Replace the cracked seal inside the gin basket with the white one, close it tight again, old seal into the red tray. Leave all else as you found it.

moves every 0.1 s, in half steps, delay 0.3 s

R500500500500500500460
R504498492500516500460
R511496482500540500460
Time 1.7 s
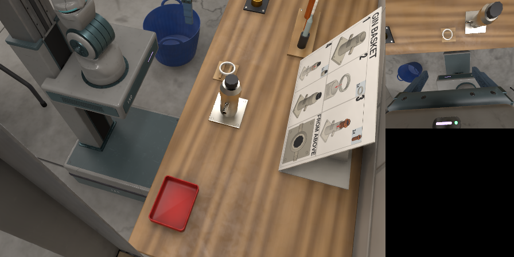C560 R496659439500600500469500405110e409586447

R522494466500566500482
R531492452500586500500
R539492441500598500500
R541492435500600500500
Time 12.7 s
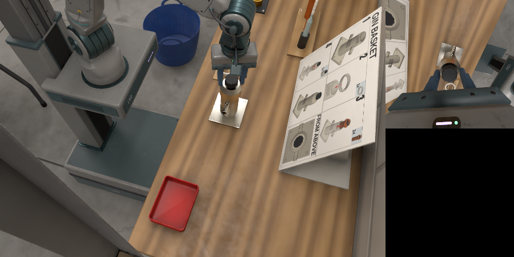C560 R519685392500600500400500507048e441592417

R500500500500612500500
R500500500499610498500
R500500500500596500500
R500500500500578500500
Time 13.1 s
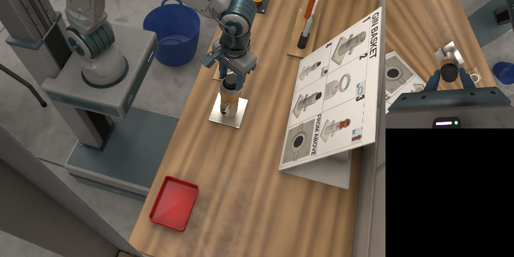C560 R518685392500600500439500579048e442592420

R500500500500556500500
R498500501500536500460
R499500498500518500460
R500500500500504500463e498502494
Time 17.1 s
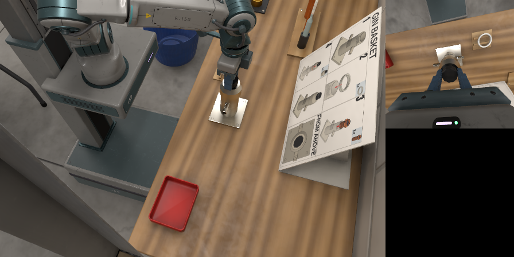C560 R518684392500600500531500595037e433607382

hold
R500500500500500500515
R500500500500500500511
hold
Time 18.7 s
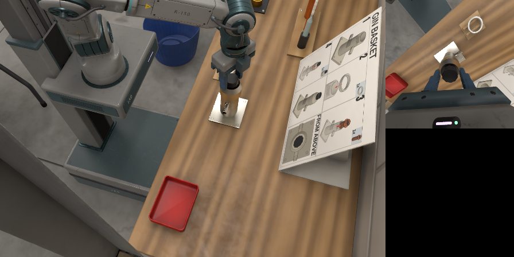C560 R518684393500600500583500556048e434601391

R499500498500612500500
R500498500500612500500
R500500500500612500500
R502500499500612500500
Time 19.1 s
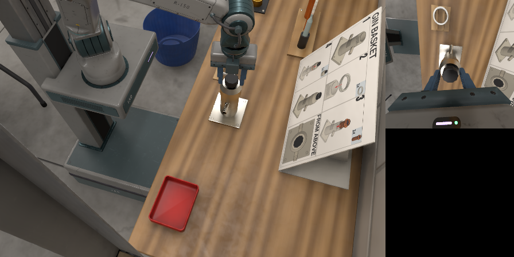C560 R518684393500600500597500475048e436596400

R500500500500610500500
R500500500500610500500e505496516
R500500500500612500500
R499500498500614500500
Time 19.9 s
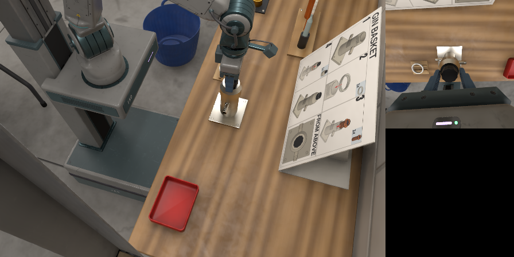C560 R519684392500600500463500407048e439593412

R500500500500612500500
R500500500500612500500e503500508
R500500500500612500500
R499500498500612500500
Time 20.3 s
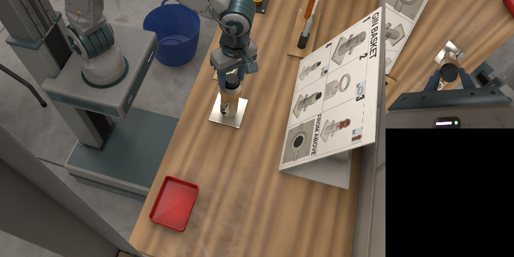C560 R519684392500600500406500465048e441592416

R500500500500612500500
R500500500500612500500
R500500500499612498500
R500500500499610498500
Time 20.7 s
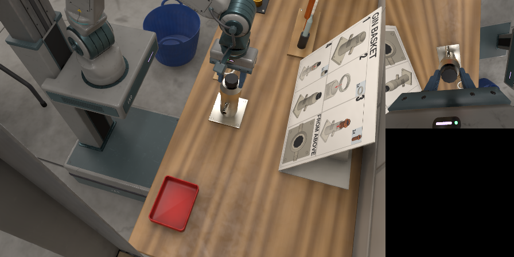C560 R518684392500600500412499547048e442592418

R500500500500596500500
R500500500500578500500
R500500500500556500500
R500500500500536500460
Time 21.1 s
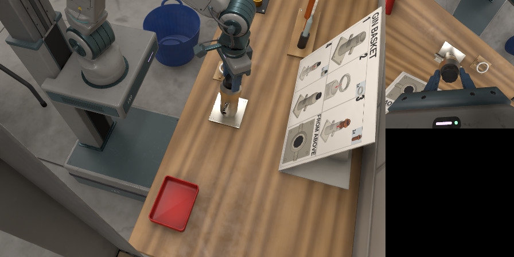C560 R518684392500600500476500597048e442592421

R500500500500516500460
R500500500500504500460
R500500500500500500490
R500500500500496500490
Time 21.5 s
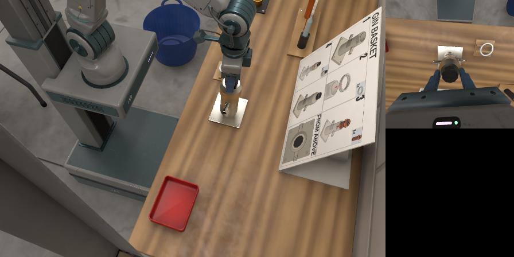C560 R518685392500600500521500598044e443592423

R500498500500474500490e497500490
R500496500500446500500
R500494500500416500500
R500494500500396500500
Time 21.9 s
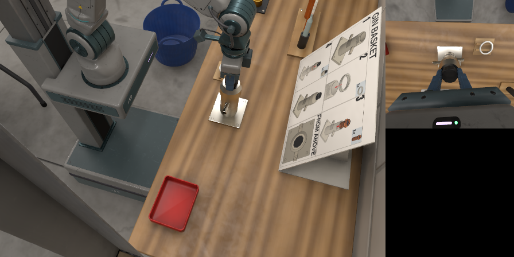C560 R518685392500600500522500598037e443592423

R500492500500388500500
R500490500500386500500
R500490500500384500500
R500490500500384500500
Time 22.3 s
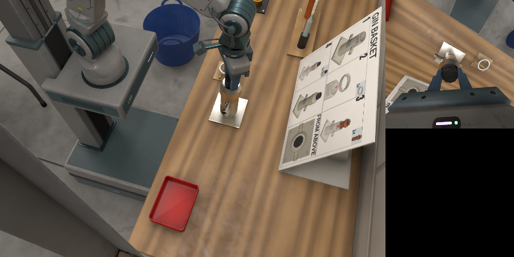C560 R518684392500600500465500594037e442592420

R498490501500386500500e492500486
R498490501500386500500e491502484
R498490501500386500500e492502486
R498490501500384500500
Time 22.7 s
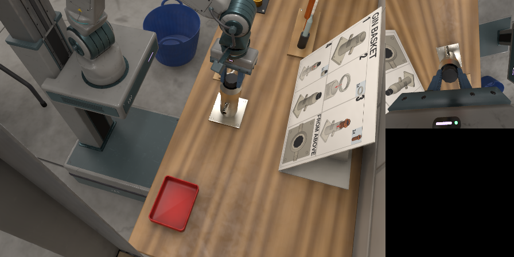C560 R519684391500600500406500534037e441592418

R498490501500384500500
R498490501500386500500
R498490501500386500500
R498490501500386500500
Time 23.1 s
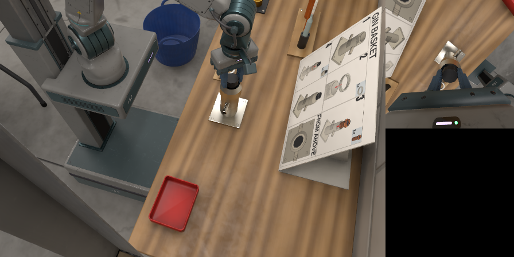C560 R519684392500600500413500451037e440592415

R498492501500386500500e490502477
R497492500500384500500e489504476
R497492500500384500500e490506477
R497492500500386500500e490506477
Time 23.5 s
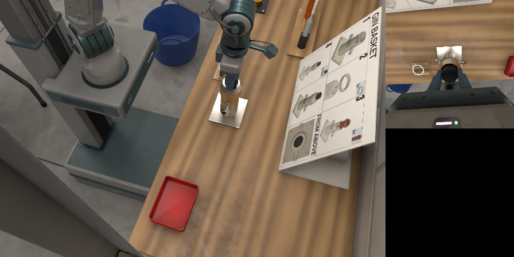C560 R519684392500600500481500402037e439593412

R497492500500386500500e491506474
R497492500500386500500e491508472
R497492500500386500500e491512467
R497492500500384500500
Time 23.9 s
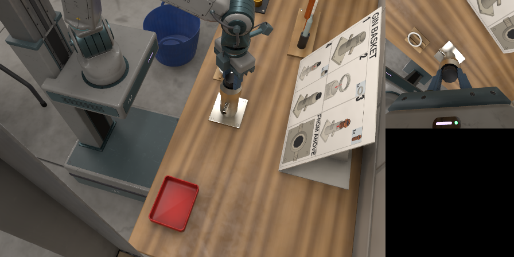C560 R519684393500600500562500422037e437594406

R497492500500384500500
R499492498501386502500
R499492498501386502500
R500492500500386500500
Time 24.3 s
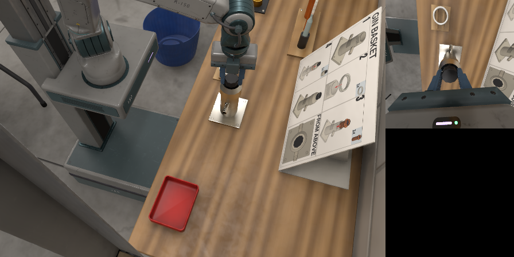C560 R518684393500600500600500497037e435597399

R500492500500386500500e493534443
R500492500500388500500
R500496500503406500500
R500500500501430502500e501534457
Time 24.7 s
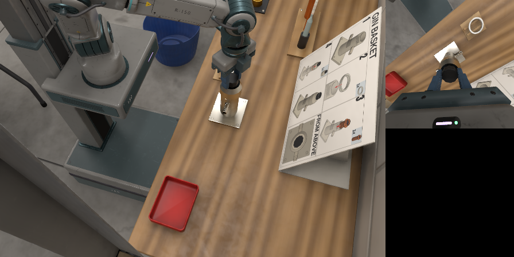C560 R518684392500600500568500574037e434602390

R498500501500460500500
hold
hold
hold
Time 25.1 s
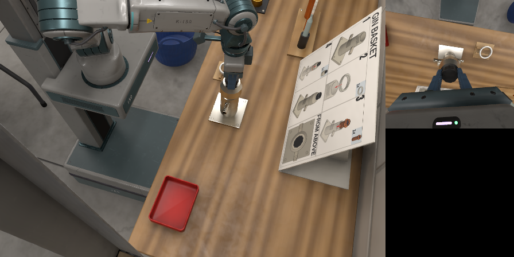C560 R518683392500600500504500600037e433609379

R500484500e500510487
R500464500500504500500e498514484
R499438498500530500500e494490509
R499418496500560500500
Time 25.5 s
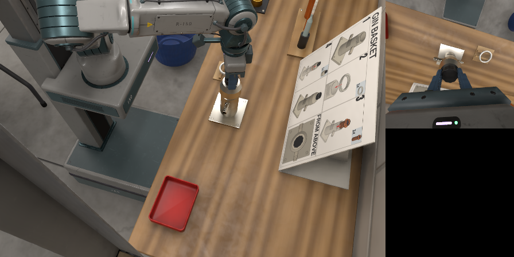C560 R518683392500600500498500600037e433610377

R499414488500588500500
R500428473500606500500
R501462457500614500500e497460560
R499498446500616500500
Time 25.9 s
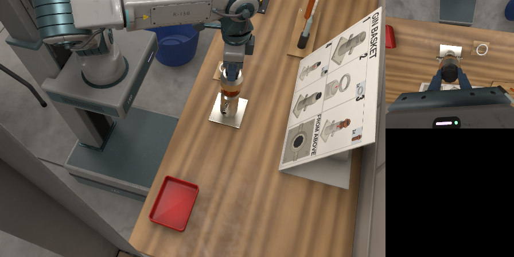C560 R518671391500600500521500598037e431608379

R499532436500616500500
R496558428498616501500
R497576432498616501500
R497584442500616500500
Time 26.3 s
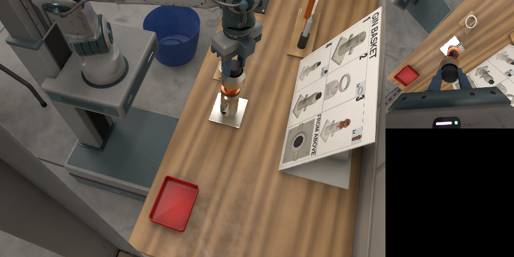C560 R518663384500600500587500550037e431600391

R497590452499616498500e523514488
R499596461497616500500e528518487
R500598473498616501500e534518489
R501594482500612500500
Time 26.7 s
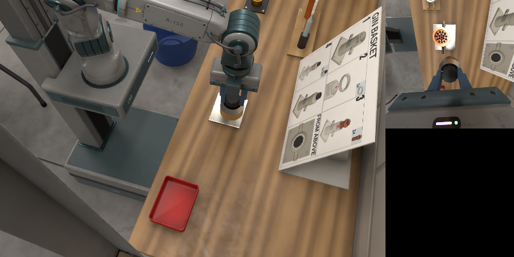C560 R517678370500600501594500465037e434601391

R500578490500590500500
R499560496500562500500
R500538500500532500500
R499524498
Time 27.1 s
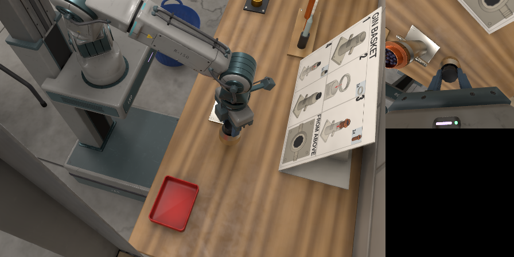C560 R517699363500600500534500406037e441605389

R498514501500502500500
R498510501
hold
hold
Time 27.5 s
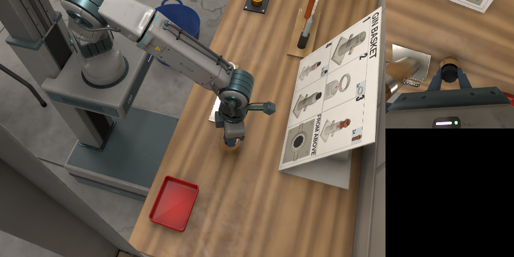C560 R518709362499600500506500400037e445607387

R500498500
hold
hold
hold
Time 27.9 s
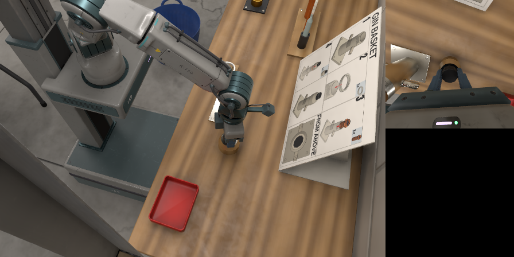C560 R517710362500600500505500400037e445607387

R500500500500500500516
hold
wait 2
R500492500500502500500
R500470500500508500500
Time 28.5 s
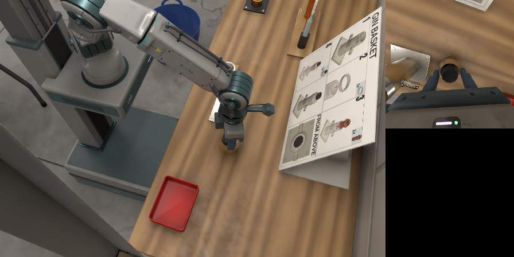C560 R517710362500600500505500400053e446607387

R500444503500514500500
R499416508500518500500
R500400517500522500504
R501402534500524500500
R502424556500524500500
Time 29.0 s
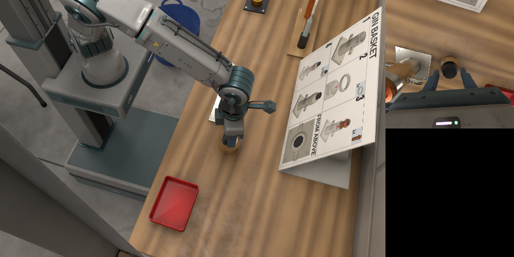C560 R517704362500600500500500400053e444605390

R503454578500524500500
R503480590500522500500
R503502595500522500500
R503516585501522502500
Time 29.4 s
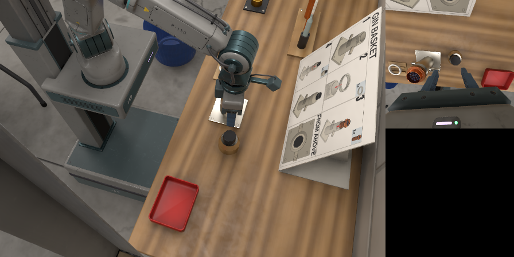C560 R518684369500600500482500402057e440597401

R502528556501518502500e504498509
R500532527500510500500
R499528508
R500520503
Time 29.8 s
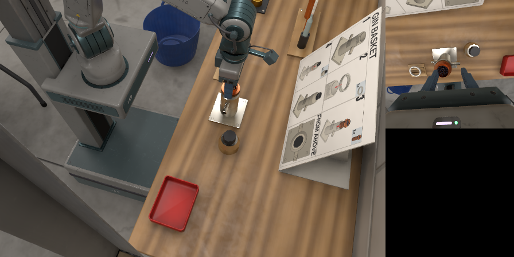C560 R519684389500600500466500406057e439593411

R500512500
R499506498
R500502500
hold
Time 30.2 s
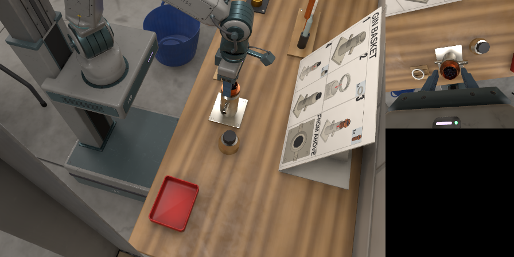C560 R519689392500600499462499408057e441594410

R500500500500502500460
R500500500500502500460
R500500500500500500460
R500500500500500500490
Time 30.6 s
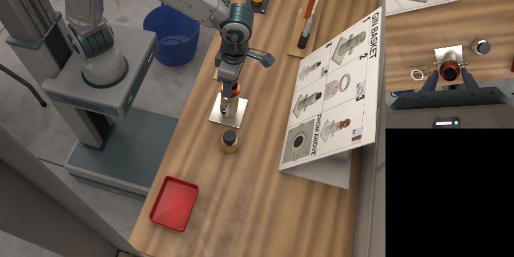C560 R519690392500600500462500408057e441594410

R500500500500500500490
R500500500500500500490
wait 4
R500482500
R500462500
R498432501
R499406498
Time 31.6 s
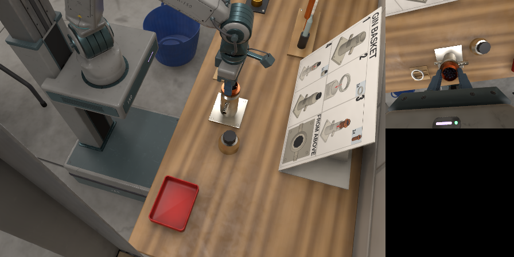C560 R519690392500600500461500408038e441594410

R498392497
R494394495
R481412484
R467438472
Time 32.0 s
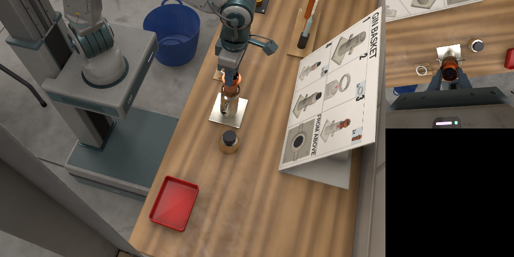C560 R519677392500600500461500408038e437592415

R449476455
R435512446
R434546445
R443572450
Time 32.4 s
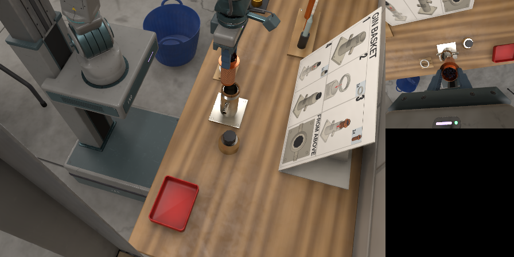C560 R515658389500600500461500408038e432589420

R457592462
R469602476
R479606486e509510461
R488604491
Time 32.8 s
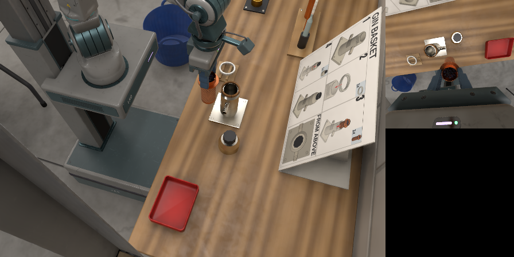C560 R501666378500600500461500408038e427588422

R494586495
R497564500
R499542498
R500526500
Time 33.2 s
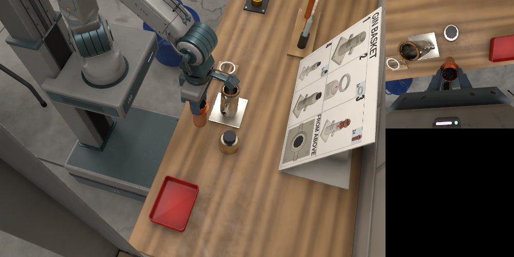C560 R496689374500600500461500408038e429590415

R498514501
R498508501
hold
hold
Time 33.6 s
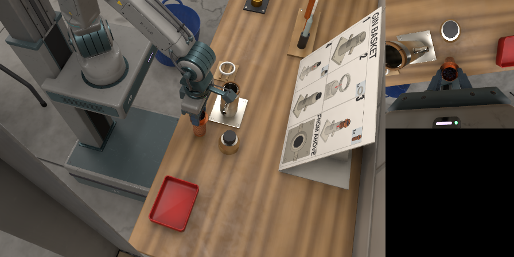C560 R496700374500600500461500408038e432592410

R500500500
hold
hold
hold
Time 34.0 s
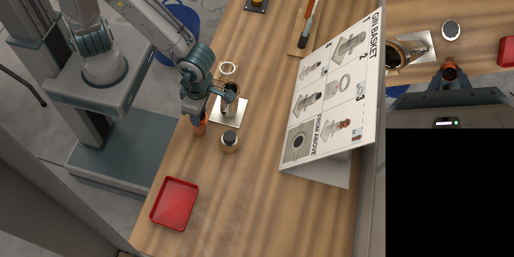C560 R496700374500600500461500408038e432592410

R500500500500500500516
hold
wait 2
R500492500
R500472500
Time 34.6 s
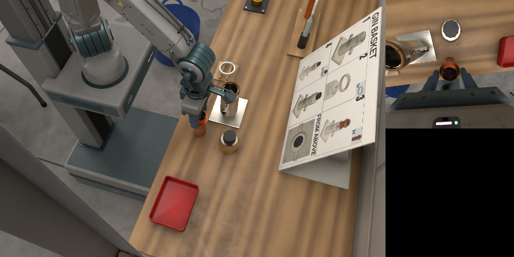C560 R496700374500600500461500408054e432592410

R505452504
R519440516
R539442533500500500460
R563456551500500500460
R575474561501500502460
